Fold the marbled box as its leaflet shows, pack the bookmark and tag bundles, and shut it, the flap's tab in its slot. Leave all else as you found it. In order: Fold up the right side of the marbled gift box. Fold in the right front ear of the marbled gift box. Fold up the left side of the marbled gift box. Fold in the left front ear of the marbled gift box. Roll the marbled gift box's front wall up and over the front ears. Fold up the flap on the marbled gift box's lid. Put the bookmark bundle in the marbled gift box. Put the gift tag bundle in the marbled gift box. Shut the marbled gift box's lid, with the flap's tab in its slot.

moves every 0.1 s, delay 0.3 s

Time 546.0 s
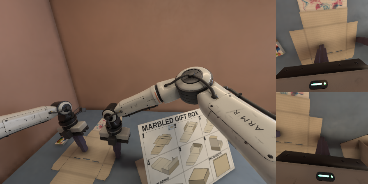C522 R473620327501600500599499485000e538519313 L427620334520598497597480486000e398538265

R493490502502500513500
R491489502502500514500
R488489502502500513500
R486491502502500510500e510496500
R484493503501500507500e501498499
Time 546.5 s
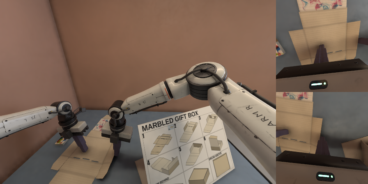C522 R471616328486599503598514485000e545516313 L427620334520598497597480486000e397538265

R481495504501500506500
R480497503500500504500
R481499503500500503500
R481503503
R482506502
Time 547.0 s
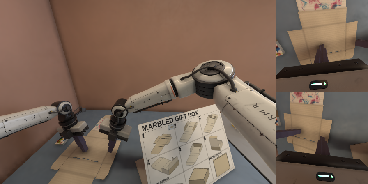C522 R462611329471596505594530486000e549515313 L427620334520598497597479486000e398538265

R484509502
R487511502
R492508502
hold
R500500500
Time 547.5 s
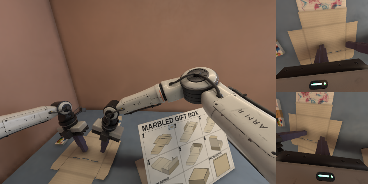C522 R453614330469595505594531486000e542519314 L427620334520598497597479486000e398538265

hold
hold
hold
R511491498499500494500
R523483496498500488500
R533487495498500486500
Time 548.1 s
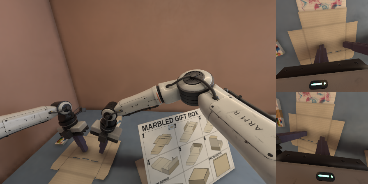C522 R451615330469595505594531486000e540521314 L427620334520598497597479486000e398538265

R541498494498500486500e507487497
R542505494498501487500e506490498
R536509495498501488500e502496499
R521518497498500492500e496505501
R506524499
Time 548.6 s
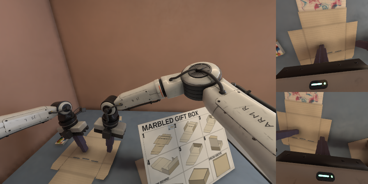C522 R465611328488599503598512485000e541515312 L427620334520598497597479486000e398538265

R497519500
R493510501
R490504501
R490500501
R491494502
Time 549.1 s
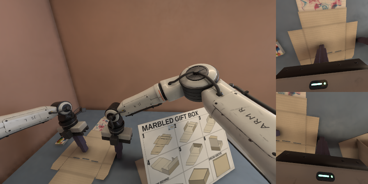C522 R475620327499600500599501485000e540517313 L427620334520598497597479486000e398538265

R492488502
R491486502501500506500
R491487502502500512500
R489488503503500514500
R487489503503500514500
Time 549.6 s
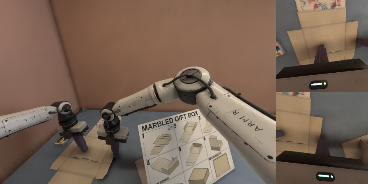C522 R471618327500600500599500485000e536519312 L427620334520598497597480486000e397538265

R483491503502500513500
R480494503501500512500
R479497503501500508500
R480500503501500504500
R480503503500500502500
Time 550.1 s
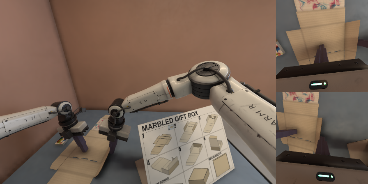C522 R465612328477597504596523485000e547515313 L427620334520598497597480486000e397538265

R482508503
R484511503
R486512503
R492508502e490502498
Re496497498
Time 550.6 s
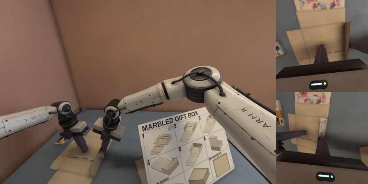C522 R454613330469595505594531485000e542519314 L427620334520598497597479486000e398538265

hold
hold
hold
hold
hold
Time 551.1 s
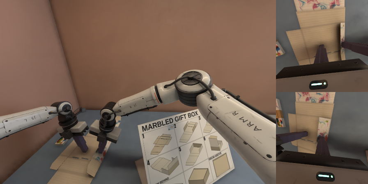C522 R450616330469595505594531485000e538521313 L427620334520598497597480486000e398539265

hold
hold
R504493500500500499500
R510487500500500497500
R519487499499500493500
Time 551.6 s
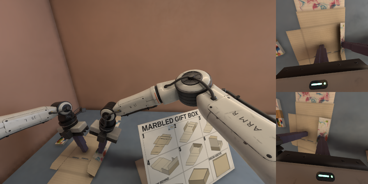C522 R450616330469595505594531485000e538521313 L427620334520598497597479486000e398539265

R526492494498500489500
R521501480498500489500
R512510467498500491500
R503512465499500494500
R498512469
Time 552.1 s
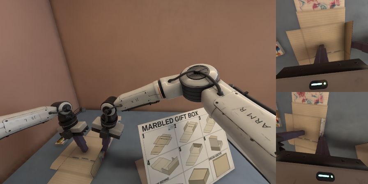C522 R458611329479598504597521485000e540516312 L427620334520598497597479486000e398538265

R496512472
R494511475
R486507487500500503500
R478503499501500506500e491503498
R475501505501500506500e490505498
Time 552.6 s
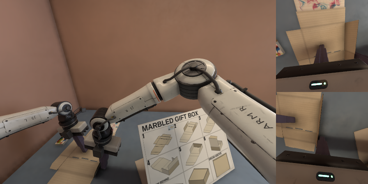C522 R460617312488599502598512485000e534514309 L427620334520598497597479486000e398538265

R475500508500500505500e490508499
R477499514500500505500e493512502
R480499521501500505500e496512503
R488500526501500504500
R496499527501500503500
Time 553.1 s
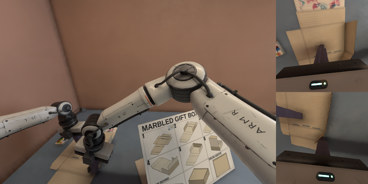C522 R449618310480598503597520485000e529516308 L427620334520598497597479486000e398538265

R504500525
R510500521
R516501515
R516500510
R500498500
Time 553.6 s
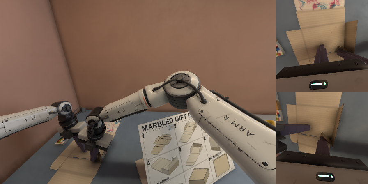C522 R444618323474597504595526485000e530522311 L427620334520598497597479486000e398538265

R482495490
R481487482500500499500
R490477480499500498500 L499499500
R496468485499500498500 L493486500500500503500
R497467494500500498500 L484473500501500506500
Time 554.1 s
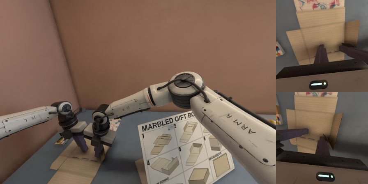C522 R446617326474596505595526485000e531522311 L427620334520598497597479486000e398538265

R498481513500499498500e495495496 L470479500501500507500
R497500529499499498500e491513501 L458495501501500507500
R495520522 L452504502501500506500
R495530506500500499500 L452504501501500506500
R497522498 L453502501501500507500
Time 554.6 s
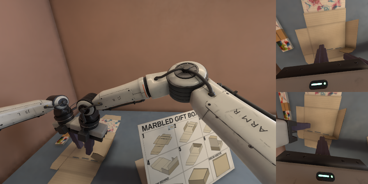C522 R442603322478597504596523485000e528515308 L420613334513599498598486485000e396534263

R499509499 L458502502501500506500
R500503501 L474501501500500504500
R500501500 L489500500
hold
hold
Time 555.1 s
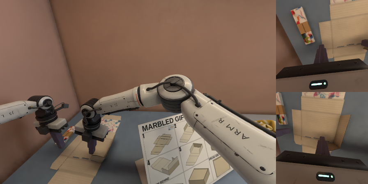C522 R441612327479598503597521485000e524523309 L395614334502600500599498485000e393535261

hold
R499512501 L500510500
R499522502 L500519499501499500500
R500521501 L501519499
R501513500 L503511499
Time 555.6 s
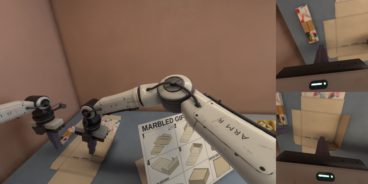C522 R441613327479598504597521485000e524524309 L392614334500600500599500485000e393535261

R501506499 L506505498
L507502498
L506501499
L505501499
L504499500
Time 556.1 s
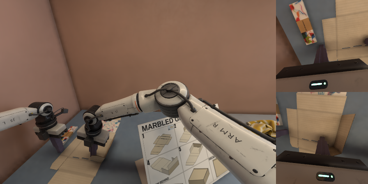C522 R440620328479598504597522485000e523528309 L394621334500600500599500486000e392538261

L503496500499500500500
L504493501
L505491501
L506490500500500497500
L507489499499500494500
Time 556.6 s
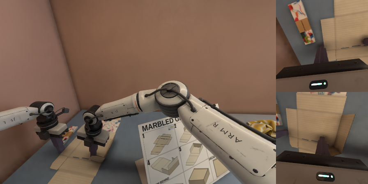C522 R441620328479598504597521485000e523528309 L395620333499600500599501486000e392537260

L508490499499500493500
L510490500499501492500
L512490499499501493500
L515492499499500494500
L519494498499500495500e501494500
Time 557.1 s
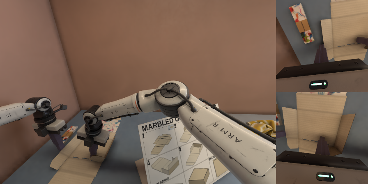C522 R441620328479598504597521485000e523528309 L397615333506600499599494487000e392536260

R499504500 L524497497
L526501497499501497500
L523504498
L520504498
L518506498
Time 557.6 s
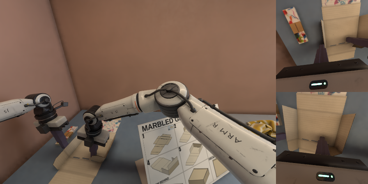C522 R441620328479598504597521485000e523528310 L405611332514599498598486486000e392533260

L516510498
R500500501500499499540 L514512498
R504484509504500496540 L508509499
R510467519508501492540
R520462524510501490540
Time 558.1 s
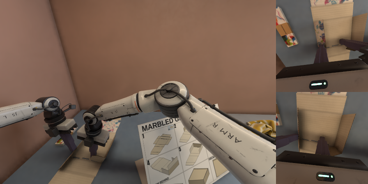C522 R441620328480598504597521485000e523528309 L415614331515599498598485486000e392534260

R529471524510501489540e501474491
R539487523510501489540
R543500518508501490500
R530504511505501494500
R512502504
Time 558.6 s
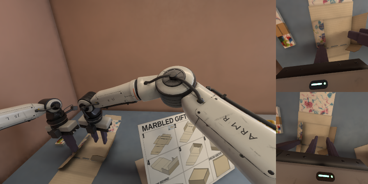C522 R451605338496598520599507486049e522518306 L417615331515599498598484486000e393534260

hold
R500500500500500499500
hold
hold
hold
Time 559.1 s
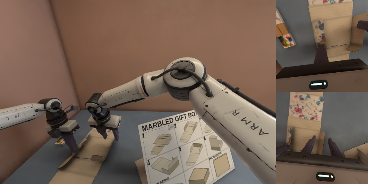C522 R462606343503597526599501486057e527513306 L417615331516599498598484486000e393534260

R497513500e498512505
R494526501e496522507
R493529501
R493525501501500500474
R494517500e495515502
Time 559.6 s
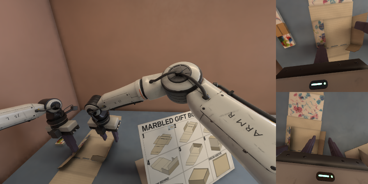C522 R461610342504597526599500486057e526515307 L417615331516599498598484486000e393534260

R496508501e499510502
Re499504501
R499501500
hold
R500500500500500500470
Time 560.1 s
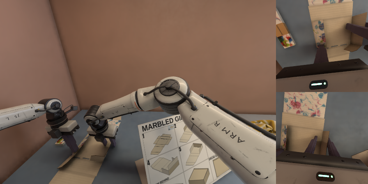C522 R458620343504596527599500486032e522525308 L417615330516599498598484486000e393534260

hold
hold
hold
L498500500
L493493501500499500500
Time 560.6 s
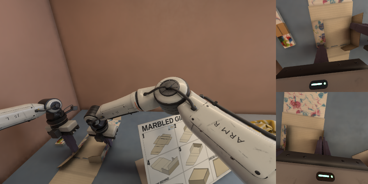C522 R458620343504596527599500486002e522525308 L417615330516599498598484486000e393534260

L487486503500499501500
L480487505501499502500
L475493502500500502500
L473503486500500502500
L478511471500499501500
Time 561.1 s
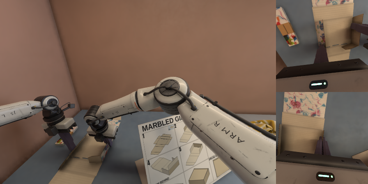C522 R458620343504596527599500486001e523525308 L413611331515599498598485487000e392533259

L486512472500493501500
L494511480499487501500
L498511484498485500500
L500510484497484500500
L509507489497484499500
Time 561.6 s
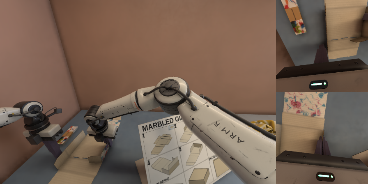C522 R458620343504596527599500486001e523525308 L402615322512599499599488494000e384533251

L520503495497484497500
L526501498497484498500e504495504
L527499501497483499500e507493508
L526498507497482499500e510495512
L525499513497482500500
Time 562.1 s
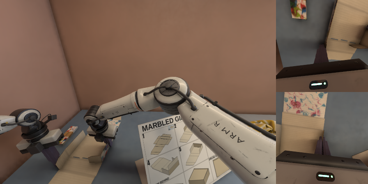C522 R458620343504596527599500486001e523525308 L408618316515599498596486525000e381533246

L521500520497483500500
L515501525497483500500
L504502526498482501500
L497502520499482502500
L499502503498482503500
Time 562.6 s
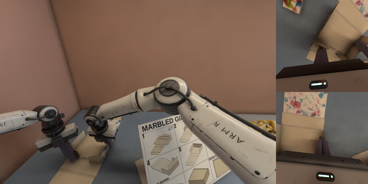C522 R458620343504596527599500486001e522525308 L421618323516599497582488556000e388531254

L504501485498482503500
L500501474499483503500
L493500469499483503540
L488495462498483503500
R500500500499499501500 L487490455498483502500e478479464
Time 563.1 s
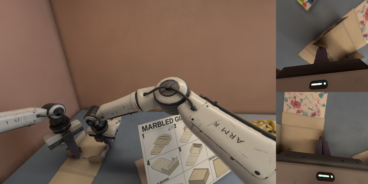C522 R458620343504596527599500486001e522525308 L422619325512599499558494581000e392530259

R501500500498500506500 L490488450499484502500e476486459
R501499500497500512500 L494489448499485503500e476497458
R501499501496500514500 L496490450498485503500e479501460
R500499501496501513500 L497491455498486503500e483505465
R500500500497501508500 L498494471499491502500e490506478
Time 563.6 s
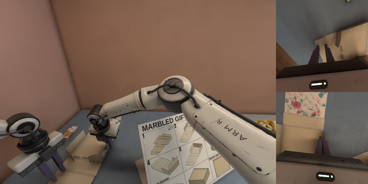C522 R458619343497597525599506486001e525524309 L417615302507600501529497596034e380522241

L499498488
R500501500 L500500497
L500500499
L500500500499500500500
R500501500500500500500
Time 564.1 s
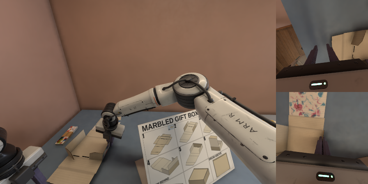C522 R458619343482596521597521485001e537523314 L416612285503600501513499599040e373524225

hold
hold
L501511504
L502522507
L501520506
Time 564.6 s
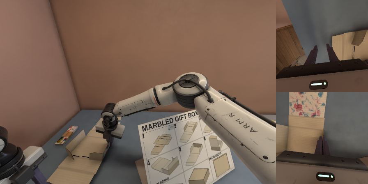C522 R458619343482596521597521485001e537523314 L416612285503600500513500599040e373524225

L501512504
L501506507
L501501510
R500501500501500500500 L501497508
R500502500503500499500 L501493506
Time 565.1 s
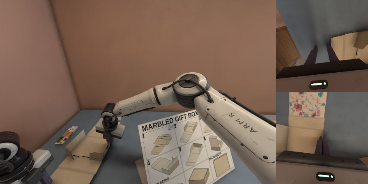C522 R458619343482596521597521485001e537523314 L417620288503600500513500599040e374526230

R499503498505500499500 L501486507
R500503498505499499500 L502481509
R500502498503499500500 L503480512
L503480515
L503481517
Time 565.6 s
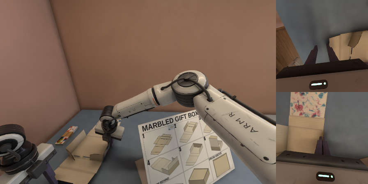C522 R459620344484595528597521486001e536521313 L417616292503600499513500599040e375525232

R499501498 L504482519
L504484523e512491516
L504487527e514492519
L504490529
L504493529
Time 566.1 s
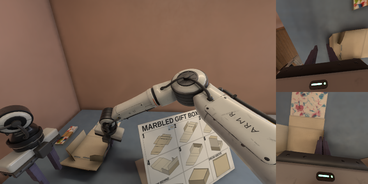C522 R459620343484594529597521486001e535520312 L418605301503600500513500599040e378521237

L504498529503499499500
R499501499499499499500 L504502527506499499500
R499501499499499496500 L503505523507500499500
R499501500498499492500 L502507519507500499500
R499500500498499491500 L502510515507500499500
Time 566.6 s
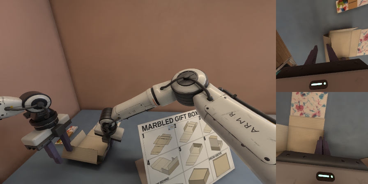C522 R459620343484594529597521486001e535520312 L420601316504600502512498599040e385520247

R500500500498500491500 L501511512506500500500
R500500500498500491500 L501511509504500500500
R500500500499499492500 L500511508504500499500
R500500500499499496500 L500511506
R500500500 L499511504
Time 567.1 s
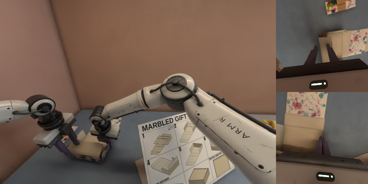C522 R458620343498596527599506486001e527523310 L422605325505599514512485598040e386522249

L500511502
L500510501
L500507500
L500506500
L499507500496500501500
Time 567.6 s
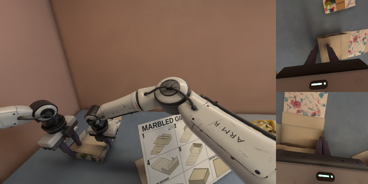C522 R458620343504596526599500486001e523525308 L422610328506598517512482598040e386525251

L499507500492500501500
L500508500491500501500
L500509499492500501500
L500509498493500501500
L500508496494500501500
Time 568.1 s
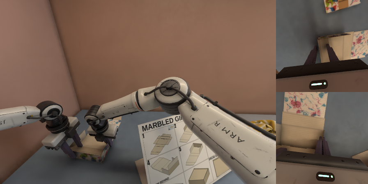C522 R458620343504596526599500486001e523525308 L421613328505599510512490599040e388527254

L500506492496500500500
L499504490
L499502493
hold
hold
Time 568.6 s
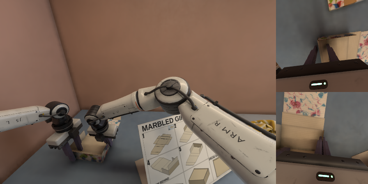C522 R458620343503596526599500487001e523525308 L421617326504600500513500599041e392529259

L500500499499500500460
hold
hold
hold
L499500499500500501500
